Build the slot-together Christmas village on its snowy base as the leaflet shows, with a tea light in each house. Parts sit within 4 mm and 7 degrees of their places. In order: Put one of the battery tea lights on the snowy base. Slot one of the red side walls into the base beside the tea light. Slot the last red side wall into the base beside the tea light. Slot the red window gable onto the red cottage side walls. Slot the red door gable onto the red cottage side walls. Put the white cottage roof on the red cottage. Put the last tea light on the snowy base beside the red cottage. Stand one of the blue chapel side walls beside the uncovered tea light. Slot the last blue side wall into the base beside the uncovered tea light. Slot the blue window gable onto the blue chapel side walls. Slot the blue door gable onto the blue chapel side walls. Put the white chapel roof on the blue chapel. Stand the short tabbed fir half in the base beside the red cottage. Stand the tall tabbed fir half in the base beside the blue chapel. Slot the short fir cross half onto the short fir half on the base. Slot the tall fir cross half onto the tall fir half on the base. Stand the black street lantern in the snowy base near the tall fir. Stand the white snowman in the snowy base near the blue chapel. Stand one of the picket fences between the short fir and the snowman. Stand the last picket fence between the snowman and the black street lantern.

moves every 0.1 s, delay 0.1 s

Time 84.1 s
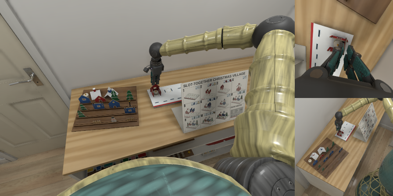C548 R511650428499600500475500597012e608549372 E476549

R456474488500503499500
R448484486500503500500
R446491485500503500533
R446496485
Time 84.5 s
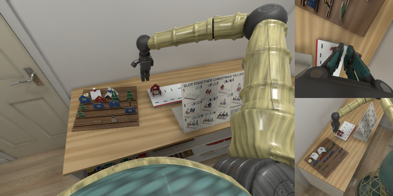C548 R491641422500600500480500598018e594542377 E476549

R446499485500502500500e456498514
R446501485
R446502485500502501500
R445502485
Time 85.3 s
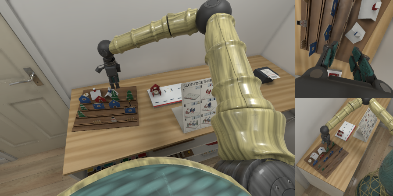C548 R444643410500600499485501599045e552542385 E476549

R449510485501502501500
R455513488501502501500
R463514490500502501500
R476515493500502501500
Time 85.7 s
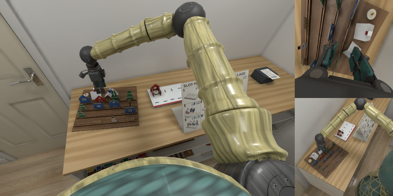C548 R425649405500600500488500599045e534546385 E476549

R487515496500502500500
R495512499
R499509499
R500505499501500501500
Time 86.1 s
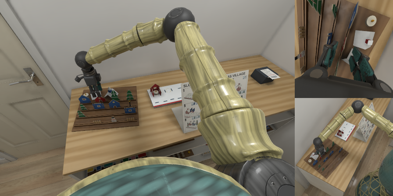C548 R421654403500600499490501599045e529549385 E476549

hold
hold
hold
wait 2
R501500500
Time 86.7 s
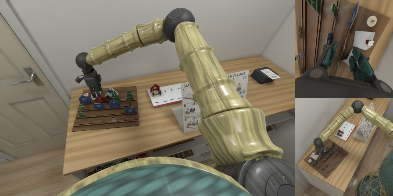C548 R421654403499600500490500599045e529549385 E476549

hold
hold
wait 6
R500509500500500500472
R501518500
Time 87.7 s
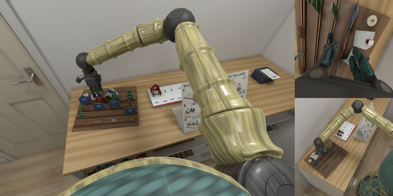C548 R421656404499600500490500599040e529550386 E476549

R501522499
R500519500
R499515499500500500500
R500511499
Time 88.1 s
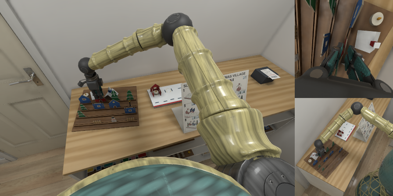C548 R421664403500600500490500599017e528554386 E476549

R500505500
R500501501
hold
R500499500500500500483
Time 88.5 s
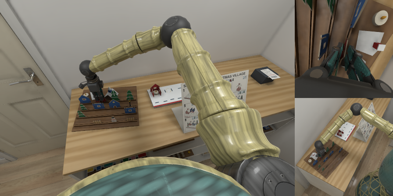C548 R421666404500600500490500599017e527555386 E476549

hold
hold
hold
R500500499
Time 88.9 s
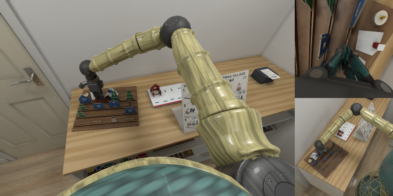C548 R421666404500600500490500599002e527555386 E476549

hold
R500497500
R500492500
R500486500
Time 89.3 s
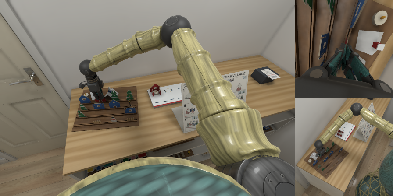C548 R421664404500600500490500599002e528554386 E476549

R500481499
R499479499
R499481500
R500487500
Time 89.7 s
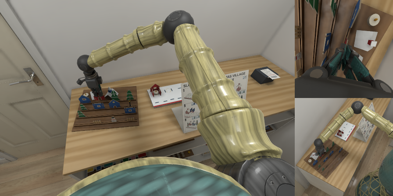C548 R421655404499600500490500599002e529550386 E476549

R500494499
hold
hold
R500500500
R500494500
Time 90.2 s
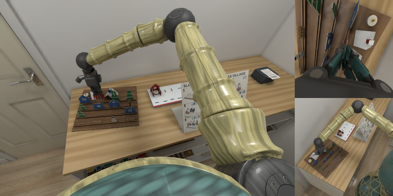C548 R421655403500600500490500599002e530549386 E476549

R501484500
R504472500500499500500
R510461501500498500500
R520457503500497500500
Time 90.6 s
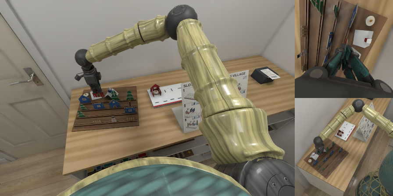C548 R423646403499600500489500599002e534543385 E476549

R531461505499497500500
R540471507499497500500
R547481507499497499500
R551491507499498499500
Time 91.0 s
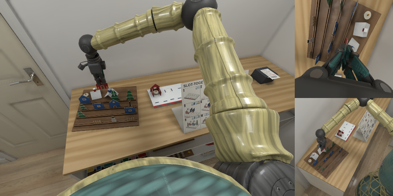C548 R437631406499600500484500599002e551535384 E476549

R552499507499498499500e550502497
R553505508500498499500
R552509508500498500500
R551511507
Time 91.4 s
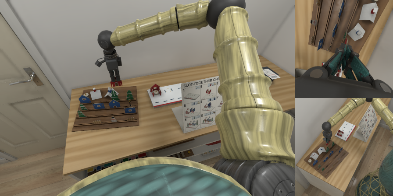C548 R459631409499600500481500598002e573536382 E476549

R551512506499499499500
R550512507500498499500
R550512507
R550512507500499500500
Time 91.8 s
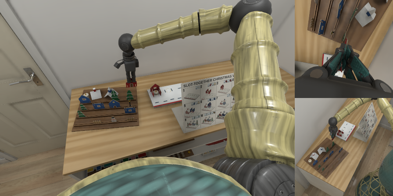C548 R481636412499600500479500598002e592540377 E476549

R550512507
R549513507499498499500e541514485
R547514506
R542514506500498499500
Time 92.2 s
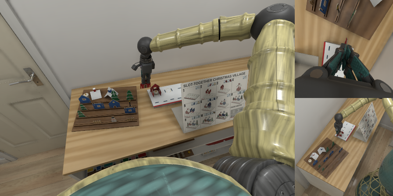C548 R503642415499600499477501597002e610545371 E476549

R535513505
R525511503500498500500
R515510502
R507509501
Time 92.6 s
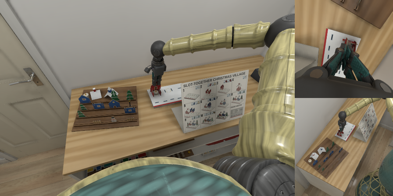C548 R517648417498600499474501597002e618549367 E476549

R502508500
R500505499
hold
hold
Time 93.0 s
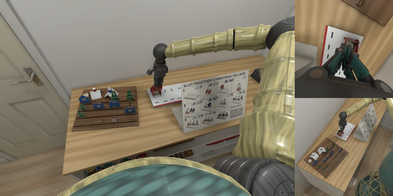C548 R518651417499600499474501597002e618550367 E476549

hold
hold
hold
hold
R499499500
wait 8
R499503498501499499500
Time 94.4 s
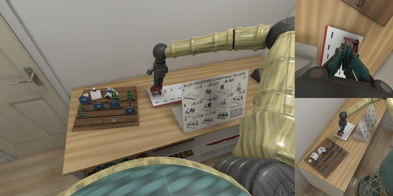C548 R518651417499600499474501597002e618550367 E476549

R499507498
R500508499
R500507499
R499509499
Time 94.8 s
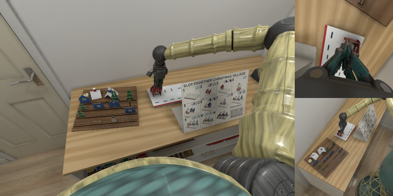C548 R518654417500600500473500596002e617550367 E476549

R499512499
R499511499
R500507499
R500503500
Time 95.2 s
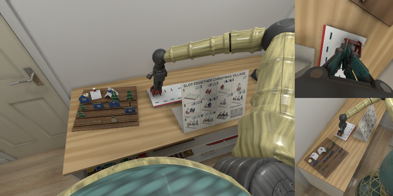C548 R518658417500600500473500596002e616552368 E476549

R499501502
hold
R499500502
R499501501
